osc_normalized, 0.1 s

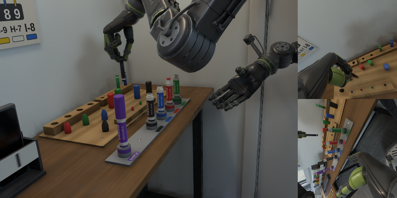R 233 113 833, -6 100 8, 61 10 -79, 96, tips 15 -12 123, 21 106 124, 4 106 125, -13 107 122, -28 104 102. L 499 261 917, 1 0 -100, -83 -55 -1, 2, tips 15 -36 124, 24 -54 126, 6 -53 125, -10 -42 56, -22 -41 51. Camera -161 775 1045, 70 -65 -30, -70 -71 -6

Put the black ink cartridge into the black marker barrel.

[0.000, 0.000, 0.000, 0.000, 0.000, 0.000, -1.00, 0.000, 0.000, 0.000, 0.000, 0.000, 0.000, 0.000, 0.000, 0.000, 0.000, 0.000, 0.000, 0.000, 0.000, 0.000, -0.096, 0.026, 0.023, -0.002, 0.008, -0.023, 1.00, 0.000, 0.000, 0.000, 0.000, 0.000, 0.000, 0.000, 0.000, 0.000, 0.000, 0.000, 0.000, 0.000, 0.000, 0.000]
